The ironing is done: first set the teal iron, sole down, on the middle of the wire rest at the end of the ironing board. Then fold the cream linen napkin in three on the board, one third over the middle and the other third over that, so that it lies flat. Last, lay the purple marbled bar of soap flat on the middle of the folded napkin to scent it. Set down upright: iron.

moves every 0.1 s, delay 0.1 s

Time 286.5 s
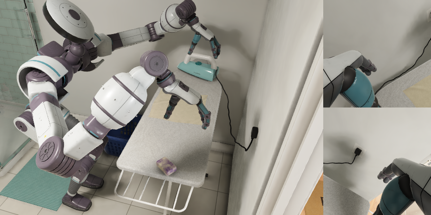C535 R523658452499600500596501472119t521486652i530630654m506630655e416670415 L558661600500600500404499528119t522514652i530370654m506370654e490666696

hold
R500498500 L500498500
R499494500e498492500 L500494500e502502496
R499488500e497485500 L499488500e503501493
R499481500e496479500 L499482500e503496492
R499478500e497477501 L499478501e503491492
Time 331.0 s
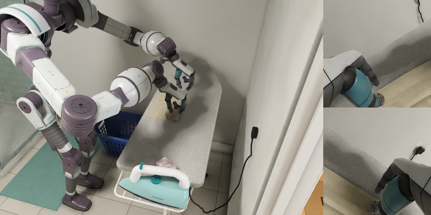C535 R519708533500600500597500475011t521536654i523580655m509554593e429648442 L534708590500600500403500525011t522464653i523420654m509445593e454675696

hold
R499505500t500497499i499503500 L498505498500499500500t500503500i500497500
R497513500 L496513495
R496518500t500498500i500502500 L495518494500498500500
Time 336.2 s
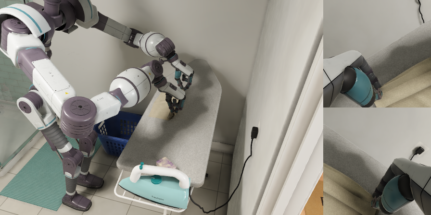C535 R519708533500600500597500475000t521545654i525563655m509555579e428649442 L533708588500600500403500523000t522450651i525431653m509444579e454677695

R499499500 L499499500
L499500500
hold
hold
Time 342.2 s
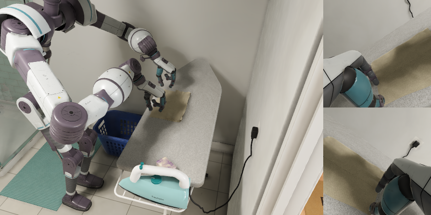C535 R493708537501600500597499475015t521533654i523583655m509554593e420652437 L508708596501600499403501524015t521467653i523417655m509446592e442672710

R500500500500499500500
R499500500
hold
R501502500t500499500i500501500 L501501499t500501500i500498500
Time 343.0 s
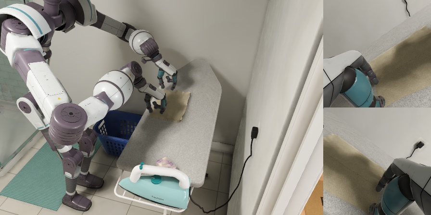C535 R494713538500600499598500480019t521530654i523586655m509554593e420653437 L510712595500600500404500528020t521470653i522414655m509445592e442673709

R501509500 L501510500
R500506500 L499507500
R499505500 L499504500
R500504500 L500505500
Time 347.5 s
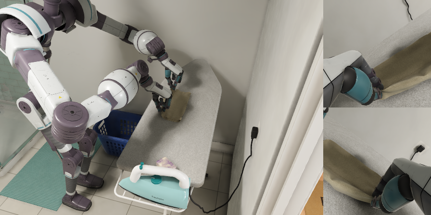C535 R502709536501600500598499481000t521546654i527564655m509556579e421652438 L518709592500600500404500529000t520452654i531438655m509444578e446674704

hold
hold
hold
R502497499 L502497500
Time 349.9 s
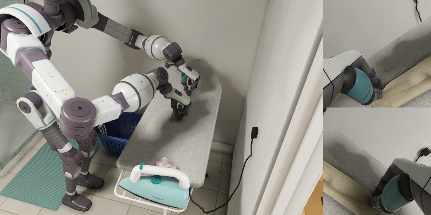C535 R525714529501600500598499481000t521546654i527564655m509556579e427651442 L541714586499600500404500529000t520452654i530438655m509444579e456678691

R510500497t501492499i497517501m500497510 L510500497t502511500i495483501m500501509
R514499496t502490500i498516500m500499511 L514499496t504512501i495480501m500500508
R517498495t500491501m500500507 L517498495t502510501i497485500m500500507
R519496495i499503500m500500503e507494504 L519496494t500504500i498496499
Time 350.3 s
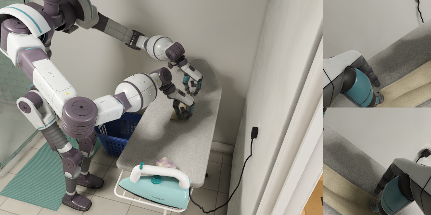C535 R530714528501600500598499481007t522538653i524579655m509553591e428650444 L545714585499600500404499529009t522462653i524421656m509446589e458678689

R518495495m500501501e508492503 L518495495
R513489497 L513489496t499499500i500501500
R506484499 L506485499
R494481502 L494481502
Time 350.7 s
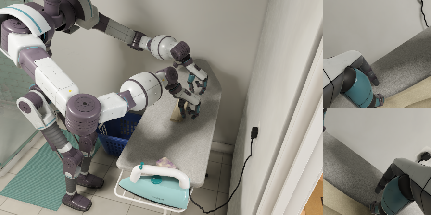C535 R536711526500600500598500481011t521536653i523580655m509554593e431648445 L552711583499600500404499529011t521464653i523420655m509446593e462678684

R482484504t500501500 L482484505
R474494507500504500500 L473493506500499500500
R472501509500508501500e496505499 L472501506500497500500
R473507509500507501500e496506500 L473506506
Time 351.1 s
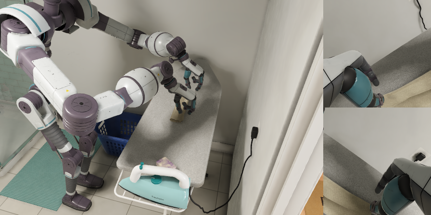C535 R529706528501600500598499478010t521536654i523580655m509555593e430647443 L544706585500600500404500528010t521464653i523420655m509446593e461676688

R476506508e495504498 L476505505
R481506506e495504497 L480504504
R488503504 L486503502
R495501502 L494501501
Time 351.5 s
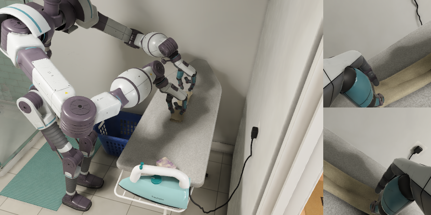C535 R520708531500600500596500473010t521536654i523580655m509555593e428649442 L535708587500600500404500527010t521464653i523420655m509446593e455677693

hold
hold
R500500500
hold
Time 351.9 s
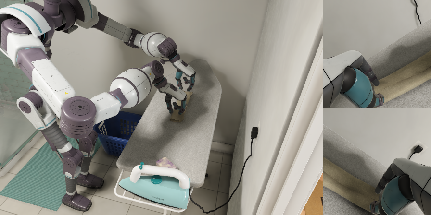C535 R519708531500600500596500473010t521536654i523580655m509555593e427649442 L534708587500600500404500527010t521464653i523420655m509446593e455677694

hold
hold
R500500501
hold
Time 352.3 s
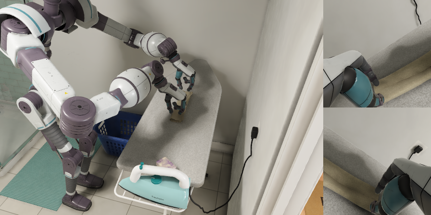C535 R519708531500600500596500473010t521536654i523580655m509555593e428649442 L534708587499600500404500527010t521464653i523420655m509446593e455677694

hold
hold
R497504500t500498500i500502500 L498505500t501502500i500498500
R493513501500501500500 L497514500500501500500
R492518501 L496519501500502500500t500502500i500499500
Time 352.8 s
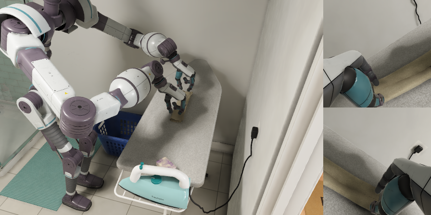C535 R518709532500600500596500473012t521536654i523581655m509555593e427649442 L534709587500600500404500527012t521464653i523419655m509446593e455677694

R495515501 L498516501
R499507500 L500511500
R500504501 L500508500
R500504501 L500506500
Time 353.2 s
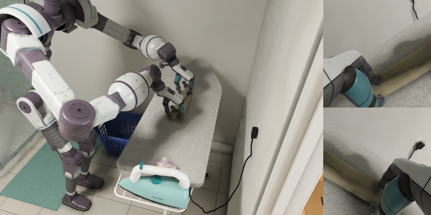C535 R516714532500600500596500473013t521535654i523582655m509555593e426653443 L533715587500600500404500529013t521466653i523419655m509446593e452679694

R500504500
hold
R500503500
hold
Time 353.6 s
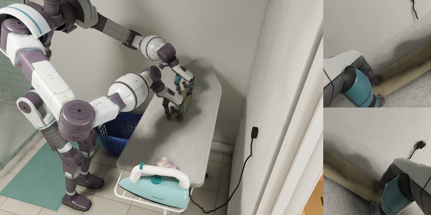C535 R516715532500600500596500473013t521535654i523582655m509555593e426653443 L533715587500600499404500528013t521466653i523419655m509446593e452680694

Li499499501
hold
Li500498501
Li500498500
Rt500505500i500495500 Lt500496500i500504500
Rt500506500i500494500 L499503500t500494500i501506500
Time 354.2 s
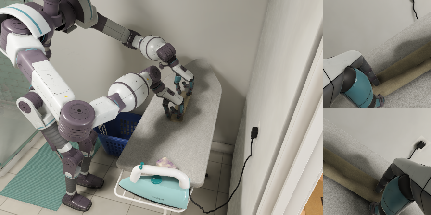C535 R516715532500600500596500473013t521535654i523582655m509555593e426654443 L533715587500600499404500528013t521466653i523419655m509446593e452680694

R499502500t500506500i501493500 L498502501
Rt500506500i501492500 Lt500495500i501508500
R498502500t500505499i501492499 L498503501t500495500i501508500
R498502501t500505500i501497499 L498503501t500495500i501508499
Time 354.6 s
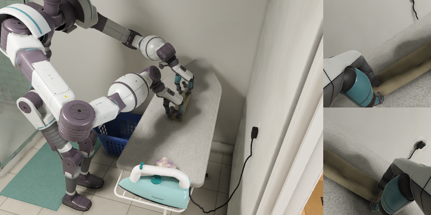C535 R516715532501600500596499473004t521541654i523577656m509555593e426654443 L533715587500600499404501528005t521460654i524423656m509446593e452679695

R498502501t500505500i500500499 L497503501t500495500i501502499
R498501501 Lt500495500
Rt500505500 L498502501t500494499i500500499
R499502500t500505500 L498502500t500494499
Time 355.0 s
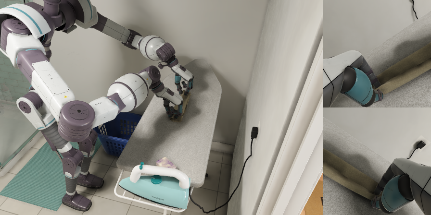C535 R515715532500600500596500473000t522548654i524575655m509555593e425654443 L532715588500600499404500528000t522454654i524426655m509446593e451680695

R499502500t500505500 L498502500t500494500
R498502501t500506500 L498502501i500501500
Rt500506498i501494499m500500499 Lt499494500
Rt501510496i502488497m500499496 Lt500495498i501505499
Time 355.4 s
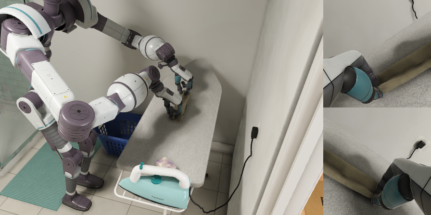C535 R515715532500600500596499473000t522552654i524576655m509555593e425654443 L532715588500600500404500528000t522451654i524425655m509446593e451679695

Rt501514494i503483495 Lt501489496i502511497m500500497
Rm500500496 Lt502484494i503517495m500501496
R500501500t501514495i502486495m500500496 Lt501484494i503518494m500501496
R500499500m500500496 L500500500m500500496
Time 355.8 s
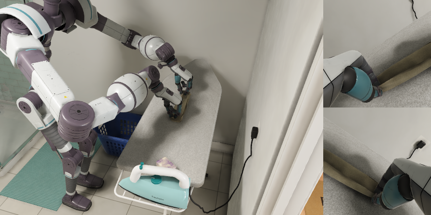C535 R515715532500600500596500473000t522553653i524573655m509554588e425654443 L532715588500600499404500528000t522447653i524427655m509447590e451679695

R500494500m500500496 L501497500m500500496
R502488499m500500496 L503491500m500500496
R504481499m500500496 L505483499m500500496
R505482499m500500496 L505482499m500500496
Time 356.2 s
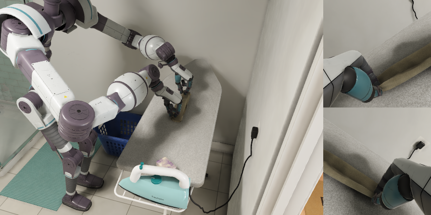C535 R515713532500600500596500473000t522553653i524573655m509554584e425653442 L532714588500600500404500528000t522447653i524427655m509447586e452679695

R503489499m500501497 Lm500500496
Rm500501498 L501498500m500499497
Lm500499498
Rm500501499 Lm500499498
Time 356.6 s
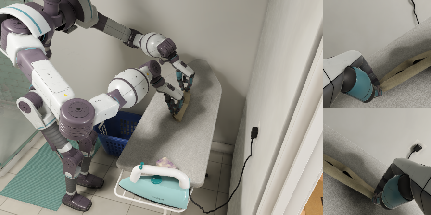C535 R516708532500600500596500473000t522553653i524573655m509555579e426651442 L533709587500600500404500528000t522447653i524427655m509446580e454678694

Lm500499498
Lm500499499
R500501500
hold
hold
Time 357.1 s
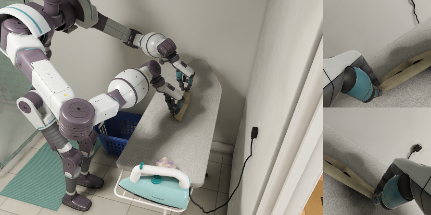C535 R516708532500600500596500473000t522553653i524573655m509556579e426651442 L533709587500600500404500528000t522447653i524427655m509444579e454678694

hold
R505490499e504492500 L505489498
R511480498e507487500 L511479496
R517474496e509484501 L517474494
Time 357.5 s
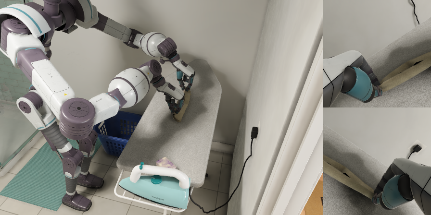C535 R517706532500600500596500473000t522553653i524573655m509556579e427651442 L535706587500600500404500528000t522447653i524427655m509444579e454678694

R518480495 L518480494
R520483494 L520483494
R519487495 L519487495
R513493496 L513492496
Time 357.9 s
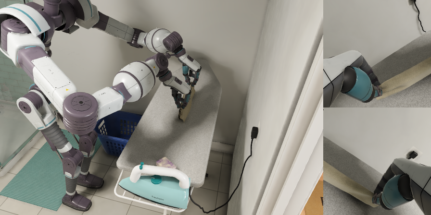C535 R526697530500600500596500473000t522553653i524573655m509556579e431645443 L543698584499600500404499528000t522447653i524427655m509444579e462675688

R508497498 L508496498
hold
hold
R500500500
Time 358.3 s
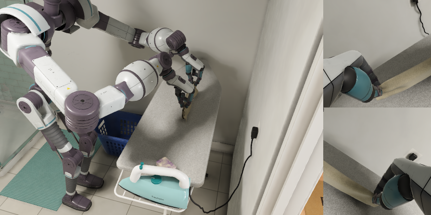C535 R528696529500600500596500473000t522553653i524573655m509556579e432644444 L545697584499600500404499528000t522447653i524427655m509444579e463674686

hold
hold
R495501501 L495502502
R489503502 L489505504
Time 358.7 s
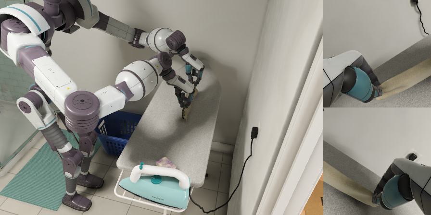C535 R528696529500600500596500473000t522553653i524573655m509556579e432644444 L545697584500600500404500528000t522447653i524427655m509444579e463674686

R481508505e494503495 L482509506
R477513506 L478512506
R475518507 L475518507
R475522507 L474522507e482503517
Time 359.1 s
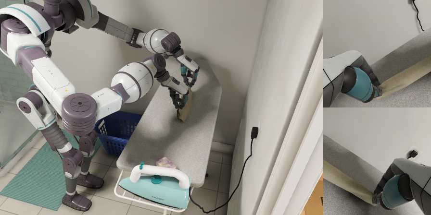C535 R520700531500600500596500473000t522553653i524573655m509556579e429646442 L538701586500600500404500528000t522447653i524427655m509444579e459676691

R476523507 L476523507
R479522506 L478522506
R482520505 L482520505
R485517504 L485517504
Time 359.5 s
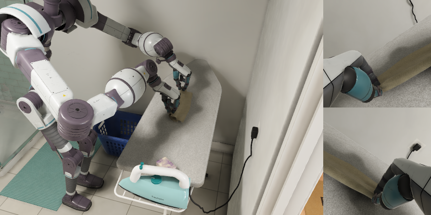C535 R511709534500600500596500473000t522553653i524573655m509556579e425651441 L528710589500600500404500528000t522447653i524427655m509444579e452677697

R489512503e496504498 L489512502
R492509502 L492509502
R496504501 L496505501
hold
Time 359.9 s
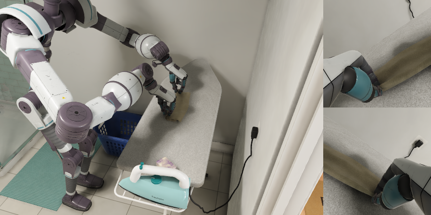C535 R507714535500600500596500473000t522553653i524573655m509556579e423654441 L524714590500600500404500528000t522447653i524427655m509444579e448679700

hold
hold
Rt501509497i502490497m500499501 Lt500489496i502513496m500500501
Rt500488501i500507500m500498504 L499500501t500505499i500501498m500502504
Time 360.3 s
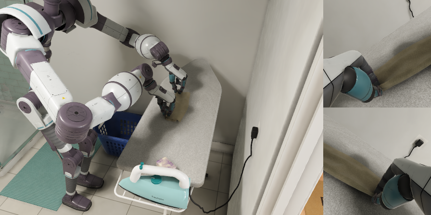C535 R506714535500600500596500473000t522553653i524573655m509556579e423654441 L524714590500600500404500528000t522447653i524427655m509444579e447679700

Rt500465501i498526500m500500507 Lt499522500i498487499m500500507
Rt499457500i497531500m500499508 Lt499527500i498482500m500501508
R499500500i498525500m500500508 Lt499523501i498483501
Rm500500507 Lt500511500i499493500m500500503
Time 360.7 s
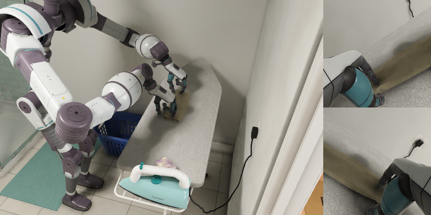C535 R506714535500600500596500473038t521518654i522599655m509554587e423654441 L523714590500600500404500528019t522469653i523413655m509446587e447679700

Lm499500506
hold
Lm500500503
hold
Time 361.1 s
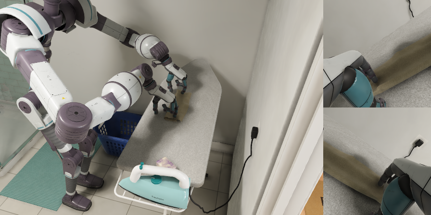C535 R506714535500600500596500473051t521509653i522606655m509555592e423654441 L523714590500600500404500528027t522475653i522409654m508446593e447679700

R499500500 L499500500
R497500501 L497500500
R494499502 L493499502
R490498503 L490499503
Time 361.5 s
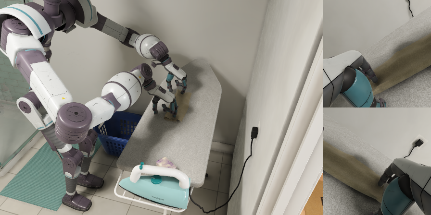C535 R506714535500600500596500473051t521509653i522606655m509555592e423655441 L523714590500600500404500528027t522475653i522409654m509446592e447679700

R488497503 L488497504
R486496504 L487496503
R488492504 L488491503
R491487503 L491487503
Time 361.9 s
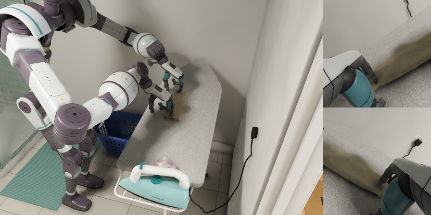C535 R500712537500600500596500473051t521509653i522606655m509555592e422655440 L517713592500600500404500528027t522475653i522409654m509446592e445678703

R495478501500498500500e502487495 L495482502
R498469499500494501500e501479491 L498481501
R501464487500489500500e491472481 L500479500
R502468470500485501500e475470469 L501477501
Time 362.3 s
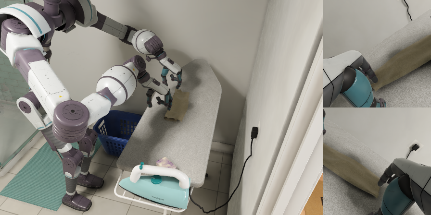C535 R499702537500600500598500478051t521509653i522606655m509555592e422651438 L516706592500600500404500528027t522475653i522409654m509446592e445676704

R503478453500484501500e460472462 L502476502
R504489444501484500500e452475462 L504474504
R505498441501485500500e449479466 L506475507
R505501440501486500500e451481471 L508477509
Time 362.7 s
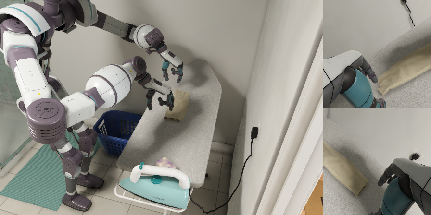C535 R500695518500600500600500500051t521509653i522606655m509555592e409640425 L517696594500600500404500528027t522475653i522409654m509446592e449672704

R506499440500486500500e455481476 L511477512
R505501440500486500500e459483480 L511481514
R505500441501486500500e463484484 L512481514
R505500440501486500500e468485488 L512481514
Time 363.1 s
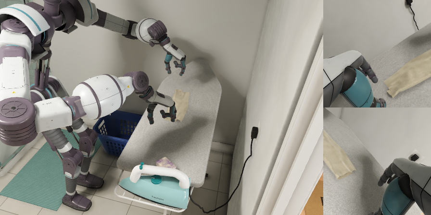C535 R502695494500600499598500520051t521509653i522606655m509555592e391632415 L521687599500600500404500528027t522475653i522409654m509446592e450667707

R505500441500486500500e474487491 L513482515
R505501441500486500500e479490493 L513482515
R505502441500486500500e484494495 L513482515
R506502441500486500500e489497497 L512481515
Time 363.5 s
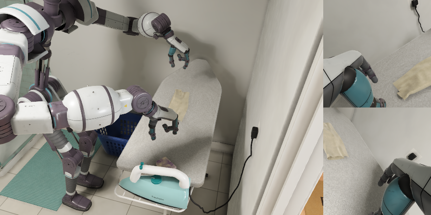C535 R504695470500600500592500539051t521509653i522606655m509555592e379627411 L526680604500600500404500529027t522475653i522409654m509446592e451662709

R505505447500486500500e495500499 L511483513
R504511458500487500500 L510485512
R502517472500489500500 L508489509
R501519486500492500500 L506493507
